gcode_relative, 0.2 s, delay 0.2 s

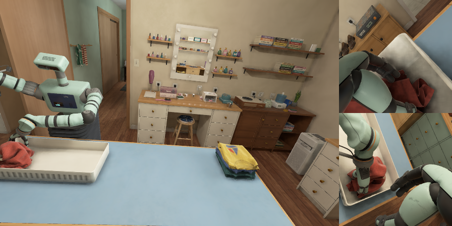R 446 -153 1142, -22 -10 -97, 87 43 -24, 44, tips 12 11 104, 18 68 106, 3 68 105. L 494 -78 855, 0 0 -100, -4 100 0, 48, tips 12 -9 105, 17 -69 105, 4 -70 105. Base. Camera 1320 692 1514, -91 12 -41, 8 99 11

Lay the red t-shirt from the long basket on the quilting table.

T1 G91 G1 X0.0 Y0.0 Z0.0 A0.0 B0.0 C0.0 S44.4
T2 G91 G1 X-1.3 Y-1.4 Z-12.2 A0.0 B0.0 C0.0 S38.2
T2 M100 (thumb) -0.8 -1.8 0.0
T2 M100 (index) 0.0 2.6 0.0
T2 M100 (middle) 0.0 1.4 0.0
